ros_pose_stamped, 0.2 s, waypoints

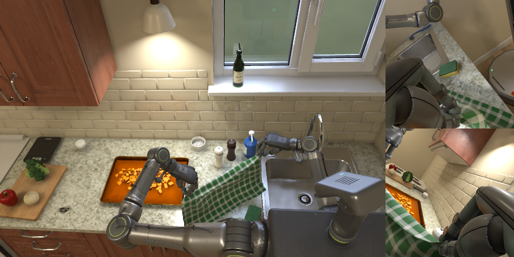R 674 144 1137, 14 57 -81, 24 77 59, 0, tips 17 46 149, 25 60 149, 5 60 149, -15 57 145, -33 60 130. L 435 481 1123, -3 1 -100, 2 100 1, 0, tips 16 -46 149, 26 -60 149, 5 -57 149, -15 -58 145, -33 -60 130. Camera -384 311 2292, 73 11 -68, 9 -99 -7
right_pose: {position: {x: 0.6741, y: 0.1439, z: 1.1372}, orientation: {x: 0.139, y: 0.941, z: 0.307, w: 0.029}}
right_gripper: {position: 0.0000}
right_thumb: {thumb_x: 0.0168, thumb_y: 0.0460, thumb_z: 0.1494}
right_index: {index_x: 0.0248, index_y: 0.0598, index_z: 0.1493}
right_middle: {middle_x: 0.0048, middle_y: 0.0600, middle_z: 0.1487}
right_ring: {ring_x: -0.0151, ring_y: 0.0571, ring_z: 0.1448}
right_little: {little_x: -0.0330, little_y: 0.0598, little_z: 0.1301}
left_pose: {position: {x: 0.4348, y: 0.4805, z: 1.1234}, orientation: {x: -0.010, y: -1.000, z: -0.003, w: 0.015}}
left_gripper: {position: 0.0000}
left_thumb: {thumb_x: 0.0163, thumb_y: -0.0456, thumb_z: 0.1488}
left_index: {index_x: 0.0255, index_y: -0.0598, index_z: 0.1494}
left_middle: {middle_x: 0.0054, middle_y: -0.0569, middle_z: 0.1485}
left_ring: {ring_x: -0.0147, ring_y: -0.0578, ring_z: 0.1450}
left_little: {little_x: -0.0332, little_y: -0.0600, little_z: 0.1298}

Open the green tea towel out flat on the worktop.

right_pose: {position: {x: 0.6574, y: 0.1324, z: 1.1599}, orientation: {x: 0.143, y: 0.942, z: 0.302, w: 0.030}}
right_thumb: {thumb_x: 0.0191, thumb_y: 0.0622, thumb_z: 0.1445}
right_index: {index_x: 0.0241, index_y: 0.0529, index_z: 0.1464}
right_middle: {middle_x: 0.0050, middle_y: 0.0578, middle_z: 0.1475}
right_little: {little_x: -0.0328, little_y: 0.0602, little_z: 0.1301}
left_pose: {position: {x: 0.4199, y: 0.4695, z: 1.1481}, orientation: {x: -0.010, y: -1.000, z: -0.001, w: 0.030}}
left_thumb: {thumb_x: 0.0188, thumb_y: -0.0582, thumb_z: 0.1451}
left_index: {index_x: 0.0246, index_y: -0.0523, index_z: 0.1467}
left_middle: {middle_x: 0.0055, middle_y: -0.0562, middle_z: 0.1482}
left_ring: {ring_x: -0.0148, ring_y: -0.0577, ring_z: 0.1450}
left_little: {little_x: -0.0331, little_y: -0.0599, little_z: 0.1298}
